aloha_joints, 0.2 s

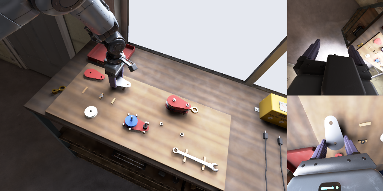R joints -42 127 -8 93 -33 24 54, 407 -582 51, 0 0 -100, -91 42 0, 56. L joints 129 -3 -115 66 -84 46 153, 527 -7 349, 0 0 -100, 0 -100 0, 94. Torso joints 547. Camera -86 -631 632, 57 -10 -82, -5 -99 9
[2.253, -0.058, -2.010, 1.153, -1.460, 0.808, 2.671, 1.00, -0.741, 2.218, -0.131, 1.625, -0.576, 0.415, 0.939, 0.60, 0.547]

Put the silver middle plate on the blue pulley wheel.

[2.253, -0.059, -2.010, 1.152, -1.460, 0.808, 2.671, 1.00, -0.737, 2.219, -0.133, 1.627, -0.579, 0.416, 0.940, 0.49, 0.547]
